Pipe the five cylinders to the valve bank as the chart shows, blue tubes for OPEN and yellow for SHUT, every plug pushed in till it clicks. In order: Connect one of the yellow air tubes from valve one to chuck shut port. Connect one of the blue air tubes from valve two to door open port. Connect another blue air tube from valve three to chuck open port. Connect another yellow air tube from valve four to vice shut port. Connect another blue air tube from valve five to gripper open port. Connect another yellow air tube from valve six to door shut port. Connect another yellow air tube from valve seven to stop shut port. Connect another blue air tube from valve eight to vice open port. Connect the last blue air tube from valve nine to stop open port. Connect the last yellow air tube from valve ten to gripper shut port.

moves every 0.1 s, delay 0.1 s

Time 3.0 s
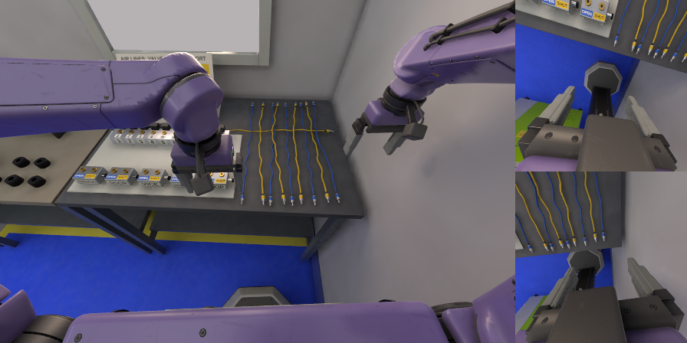C553 R569591336500600500600500504094e551503261 L477589308500600500600500504094e401524274

hold
L500500501
L501500505502500499500
L502500514505500498500
L503500525509500497500
L504499537514500496500e502499500
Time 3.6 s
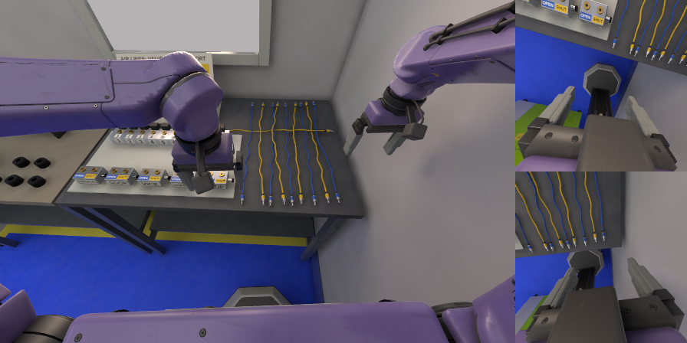C553 R569591336500600500600500504094e551503261 L477589310501600503600499504094e401524274

L504497549518501495500e502498500
L505493560523501494500e502498499
L505488570527502493500e502499500
L504482578531503493500e502499500
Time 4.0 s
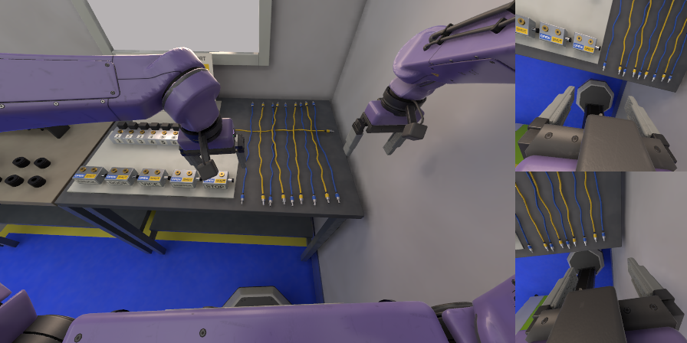C553 R569591336500600500600500504094e551503261 L479588326506597523600493503094e401524275

L503475584534506493500e502498500
L502468588537508493500e502498501
L501460588539511494500e502499501
L500453585541513496500e502499500
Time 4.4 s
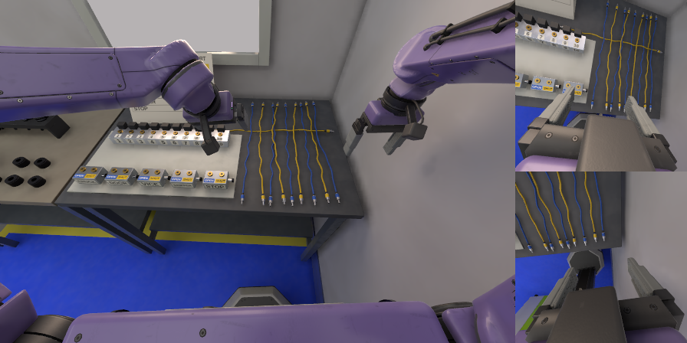C553 R569591336500600501600500504094e551503261 L479580353515582555599487493094e402523275

L500447579542517499500e503499500
L500444570542520502500e503498500
L502445558541524505500e503498500
L503450545538528509500e503498500
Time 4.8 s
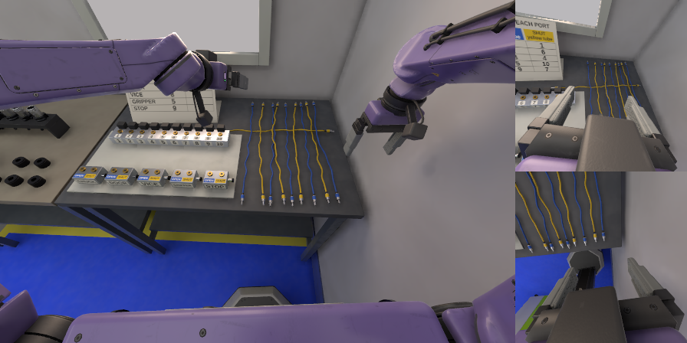C553 R570591336500600500600500504094e551503261 L479564378529550581595495470094e403523276

L503460532535531514500e502499501
L503471520531534519500e502499501
L503485507526536524500e502500502
L504499496520537528500e502501503
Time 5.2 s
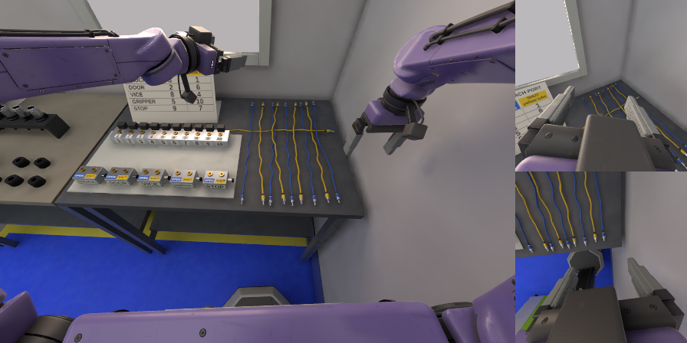C553 R570591336500600501600500504094e551503261 L480551389552525582578525443094e405522276

L504512486514537530500e503501504
L503521478508537532500e506500505
L500528472503536533500e508499505
L493533469499534535500e509499506
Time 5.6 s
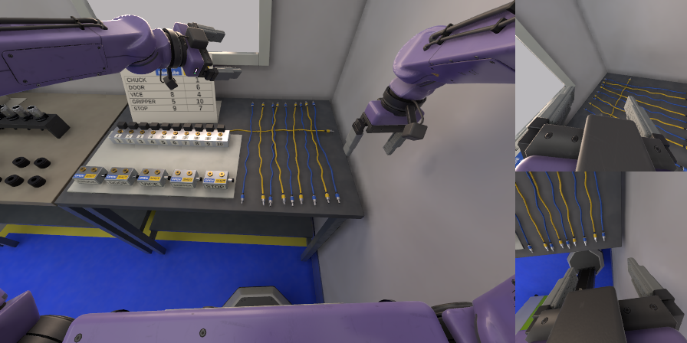C553 R570591336500600500600500504094e551503261 L482554385572535560535556425094e406522277

L482538469496531536500e509499506
L469539472494527538500e509500506
L457538475492522539500e509500506
L448533479492518539500e509500505
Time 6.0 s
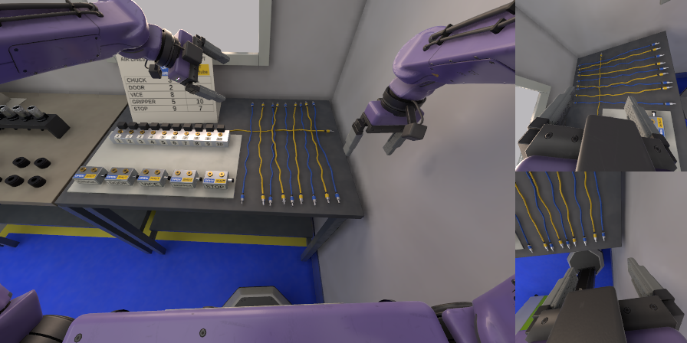C553 R569591336500600500600500504094e551503261 L476566375568566533485556419094e409522279

L442527482491514538500e509500505
L440520485491511537500e509500505
L440513488492508535500e509499505
L442507491492506532500e508499505
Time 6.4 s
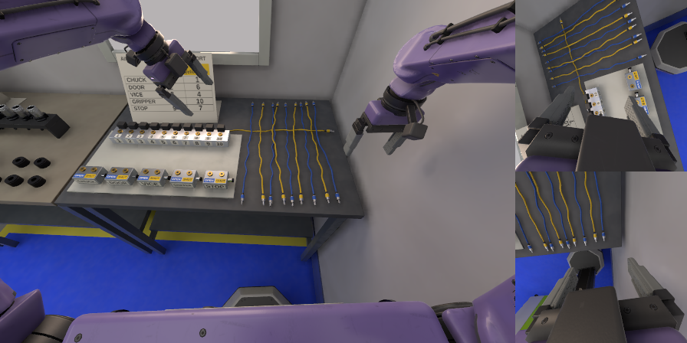C553 R570591336500600500600500504094e551503261 L458575369538591516452535419094e411522280

L446502493493504529500e507500504
L452499494494503525500e506500504
L460497495495501521500e505500503
L468496496497501517500e504500502
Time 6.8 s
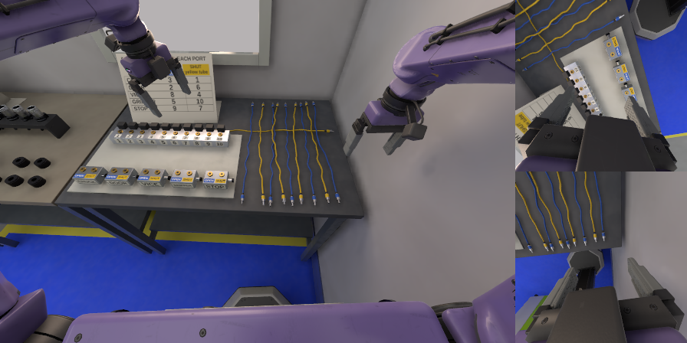C553 R570591336500600500600500504094e551503261 L440576367509599508441511420094e413522281

L477496497498500512500e504499501
L486497498499500508500e503500501
L494498499499500504500
hold
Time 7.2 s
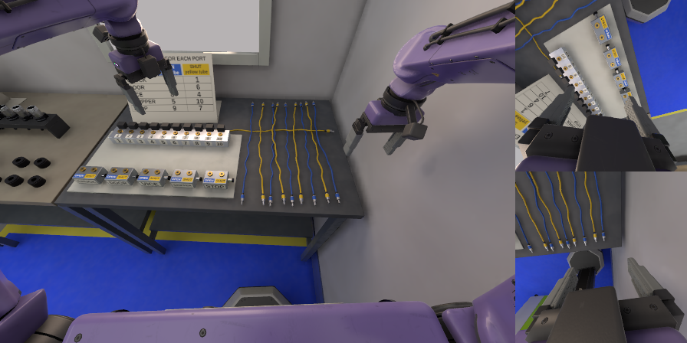C553 R570591336500600500600500504094e551503261 L432575366495600505440501420094e414522282

hold
hold
R499500500
R494502500499500501500
R483506500497500501500
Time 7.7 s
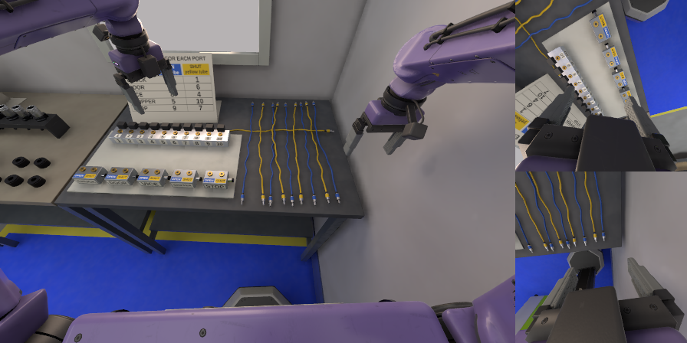C553 R569590336500600500600500504094e551503261 L432575366494600505440500420094e414522282

R465511499494500503500e497503510
R445517496490500504500e495505515
R426522491486501506500e494507519
R409526482481501506500e492510524
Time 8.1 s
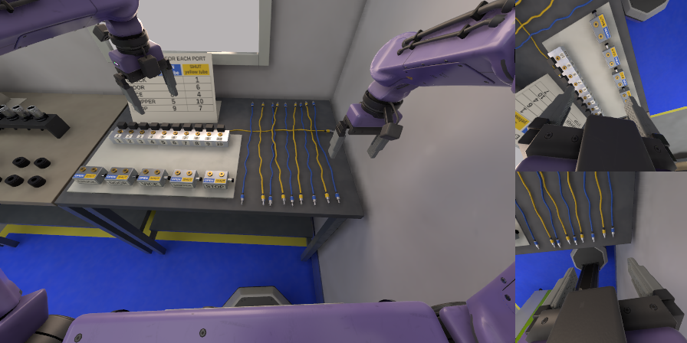C553 R558594335497600493600504503094e550504263 L432575366494600505440500420094e414522282

R395527470477501507500e490513527
R385525455474500506500e490516529
R381520440471499505500e489518530
R385512424468497502500e489520531
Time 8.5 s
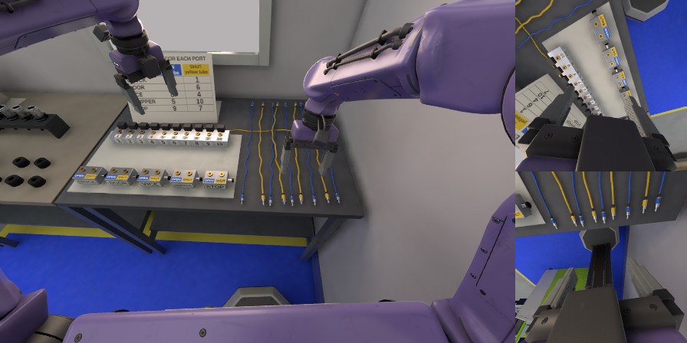C553 R524603325491595469599510501094e546508271 L432575366494600505440500420094e414522282

R399504411465492498500e489523533
R420495404465486493500e491526535
R441486407468481490500e492529535
R460478416473478489500e494529533
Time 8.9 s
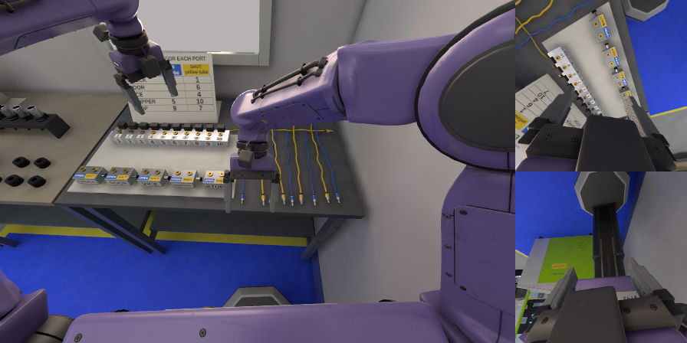C553 R493604297499577436600507507094e542515281 L432575366494600505440500420094e414522282

R473473430479477491500e495528529
R482471444484479493500e496526525
R488473458489482495500e496524521
R492477470492485497500e497520517
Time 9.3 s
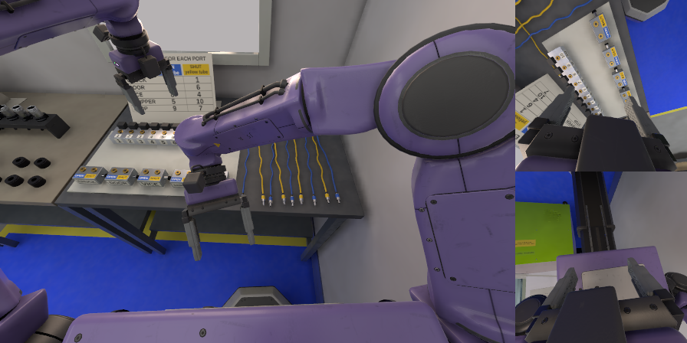C553 R484596275525559423595500531094e540524290 L432575366494600505440500420094e414522282

R495482480495489498500e498515512
R497488488497493499500e499510508
hold
hold
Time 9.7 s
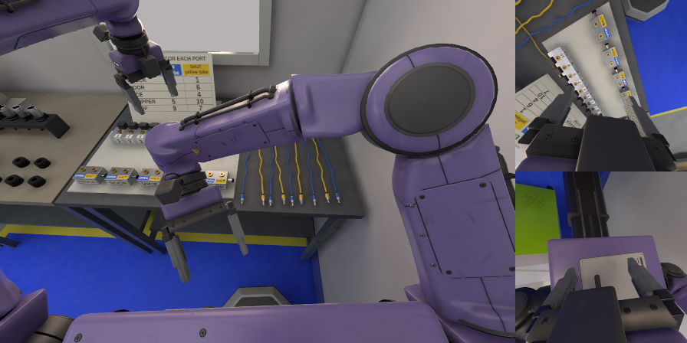C553 R483591268536555424591500542094e539529295 L432575366494600505440500420094e414522282

hold
hold
B504500500
B514500500
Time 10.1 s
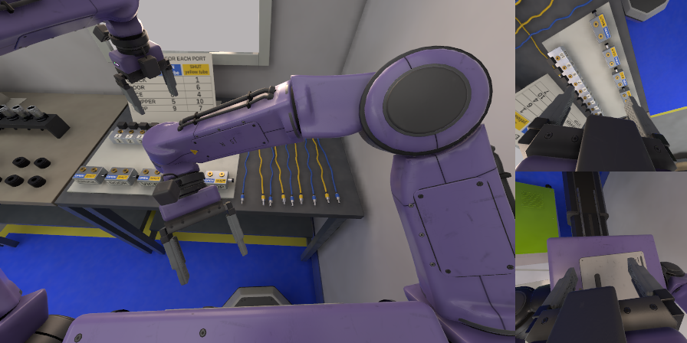C553 R482590268536554424591500542094e539530295 L432575366494600505440500420094e414522282

B529500500
B543500500
B553500500
B560500500
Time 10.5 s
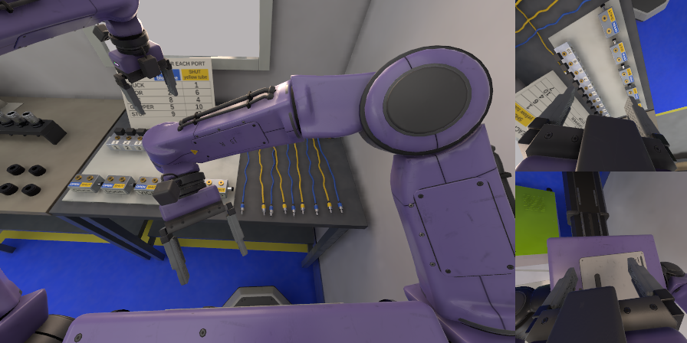C553 R482590268536555424591500542094e539530294 L432575366494600505440501420094e414522280

B564500500
B564500500
B559500500
B551500500
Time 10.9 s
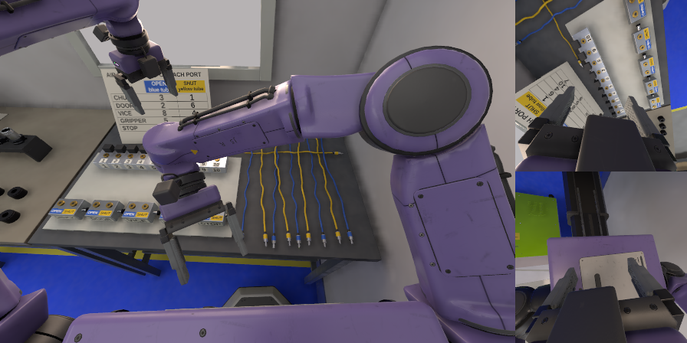C553 R482590268536554424591500542094e539529292 L432575366494600505440500420094e414522279

B540500500
B526500500
B512500499
B503500493
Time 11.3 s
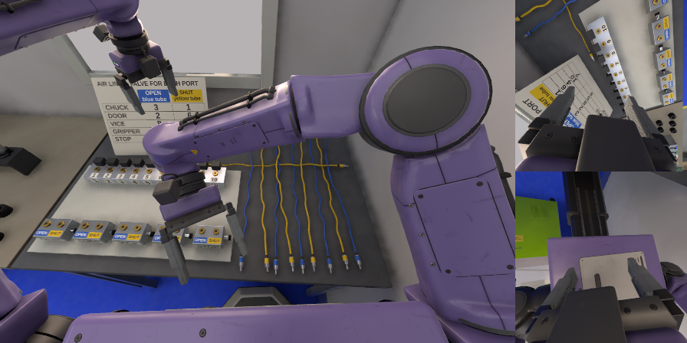C553 R482590267536554424591500542094e539529293 L432576365494600504440500420094e414522280

R501499495 B500500480
B501500464
L503501503 B502500450
B503500439
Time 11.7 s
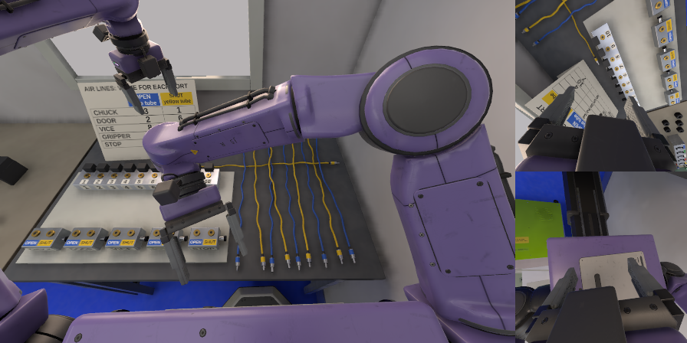C553 R483590268536554424591499542094e538530297 L433575366495600505440501420094e414522281

R502500502 B503500430
L502499499 B503500424
L502498498 B503500422
B503500423
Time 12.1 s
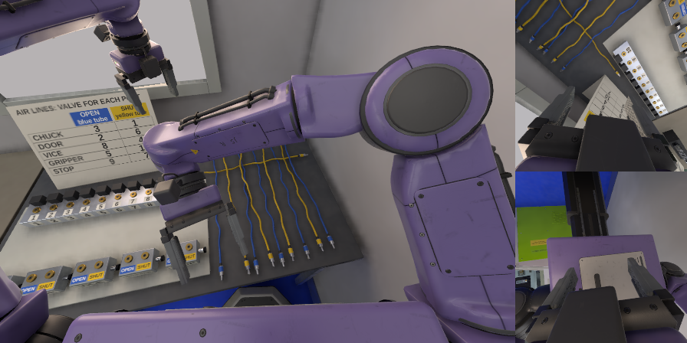C553 R483590268536554424591500542094e539529295 L433575366494600505440500420094e414522282

B504500427
B503500433
B503500443
B502500455
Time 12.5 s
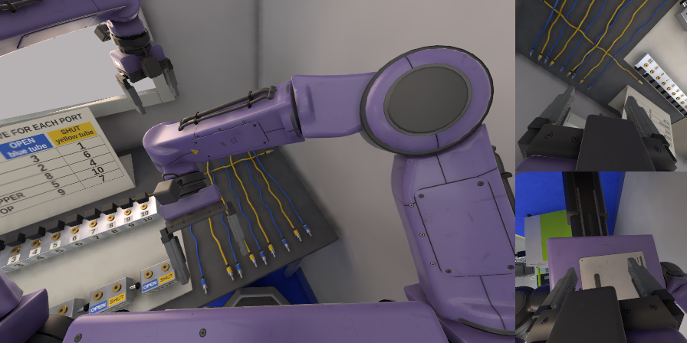C553 R483590268536554424591500542094e537529295 L433575366494600505440500420094e413522280

L498499498 B502500470
B501500485
L496500498
R498500500
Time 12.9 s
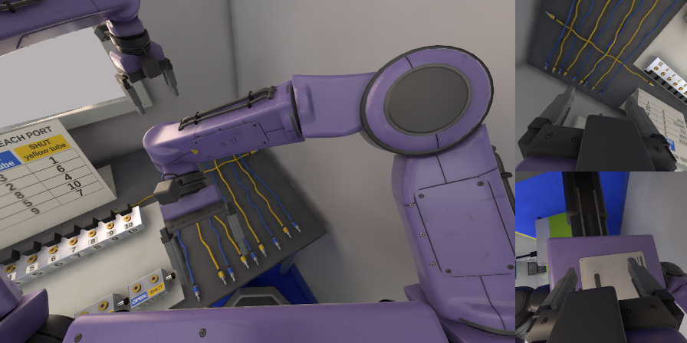C553 R482590268536554424591500542094e539529295 L433575366494600505440500420094e414522282

hold
hold
hold
hold
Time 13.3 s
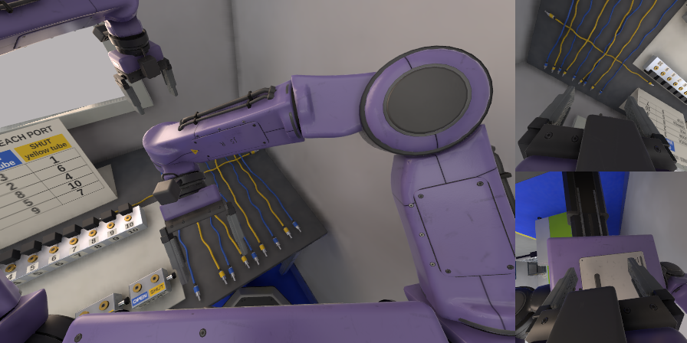C553 R483590268536554424591500542094e539530295 L432575366494600505440500420094e414522282

hold
hold
R500505502501500500460 L499508504502502502460
R502511506502499501460 L498518510504503505460
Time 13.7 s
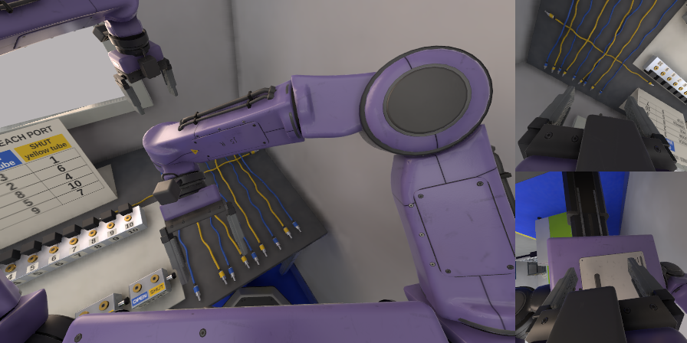C553 R483590268536554424591500542093e539530295 L432575366494600505440500420094e414522282

R503523513503499502460 L495534519507506509460
R504532520504498502471 L492545526510508512471
R504540525505498503500 L490553531513510514500
R504544527506498503500 L489556534514511514500
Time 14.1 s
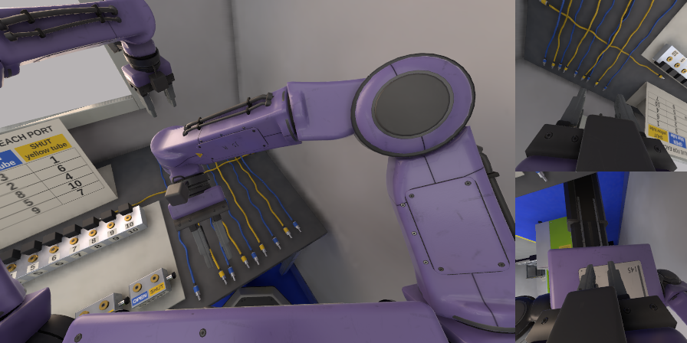C553 R483596271536557426590500543025e538531296 L431584370487598511436500423054e414524284

R504546527507497503500 L489556534515512514500
R504547526507497503500 L490556534516512514500
R505547525507497504500e496520510 L491556534516512514500e509518518
R505546524507498504500e499522511 L492556534517512513500e511520520
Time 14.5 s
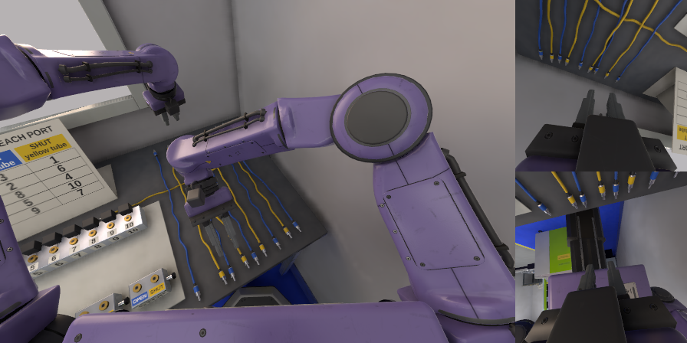C553 R484613281536563431589500546025e536537299 L427604382472591530426500433025e416528289

R506545523507498504500e504527515 L493555535517511512500e515523521
R505545521506498503500e504530515 L494554535517511511500e520525522
R504545518505498502500e501530513 L494553531515510510500e523527522
R503545513504499502500e498529510 L496554525513509508500e523530521
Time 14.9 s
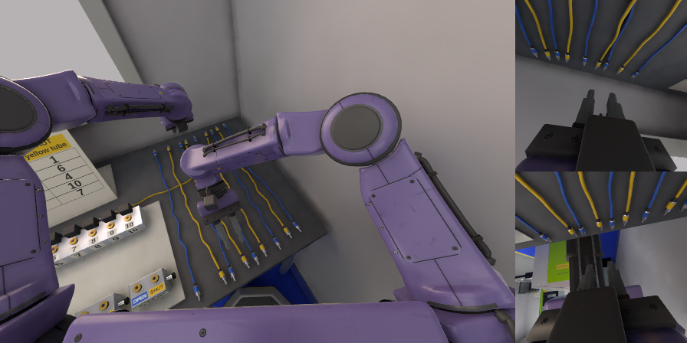C553 R486627288535569436588500548025e536545303 L424622394465580549418500442025e421535296

R501543508e499533510 L497554517510507506500e521532520
R500541504e500533509 L498553511507505503500
R500533502e500528507 L499545505
R500524501 L500534502
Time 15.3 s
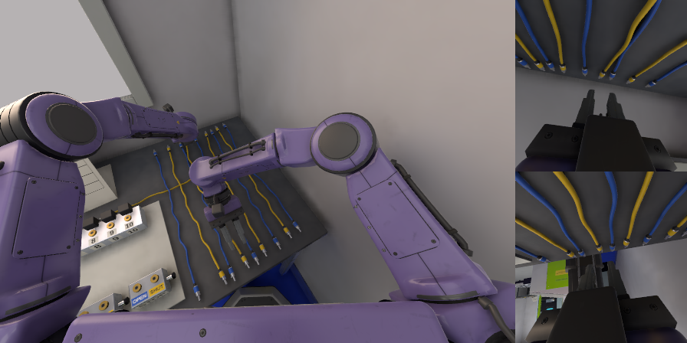C553 R487641291535571438587500549025e535556307 L423639399464572559414500448025e427545302

R500513500 L499521500
R500506499
hold
hold
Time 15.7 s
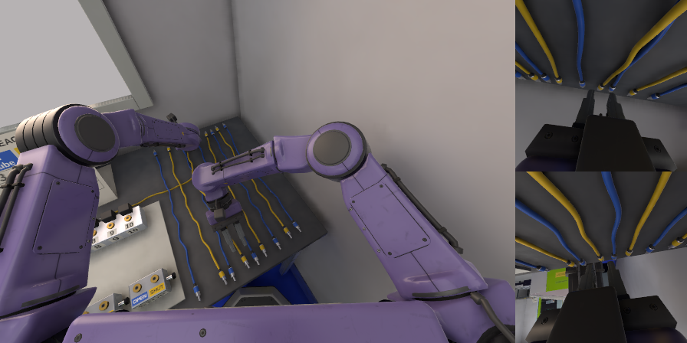C553 R486646291535571438587500549025e535561308 L422646400465571560414500449025e429551305

hold
hold
R501500499500499500500 L498501505500502500495
R501501497500497500500 L495502510500505500500
R503504494500495500500e499503500 L491504518500510500500
